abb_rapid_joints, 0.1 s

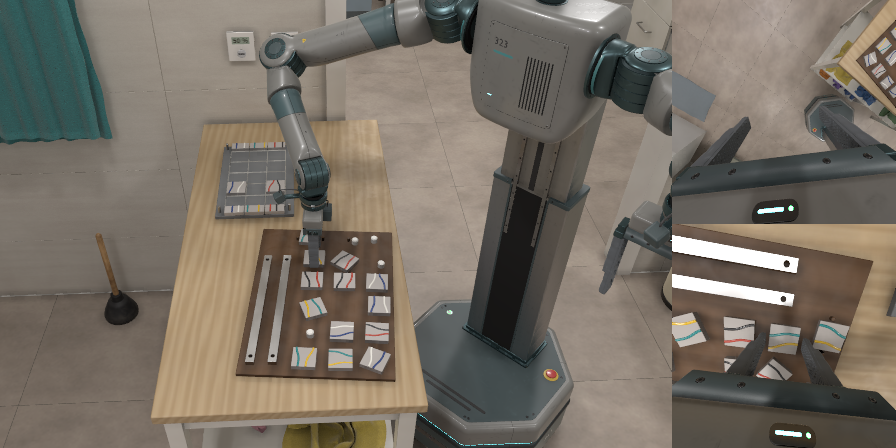R joints 61 55 -100 110 -120 65 -67, 469 -315 36, 0 0 -100, -76 -65 0, 66. L joints 86 67 -61 100 93 -115 33, 539 488 477, 0 0 -100, 0 -100 0, 128. Torso joints 895. Base. Camera 1397 626 1262, -56 -52 -65, -68 73 0
T_ROB_R: MoveAbsJ [60.6,54.7,-99.9,110.0,-120.1,65.4,-67.1], vmax, fine, tool0;
T_ROB_R: g_MoveTo 66.3;
T_ROB_L: MoveAbsJ [85.9,67.5,-60.8,99.9,93.0,-115.2,32.7], vmax, fine, tool0;
T_ROB_L: g_MoveTo 128.0;
Set_torso [894.8];
Set_base [0.0,0.0,0.0];

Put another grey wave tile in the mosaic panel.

T_ROB_R: MoveAbsJ [60.1,54.2,-100.0,109.0,-120.5,64.8,-67.2], vmax, fine, tool0;
Set_base [0.0,-0.1,0.0];
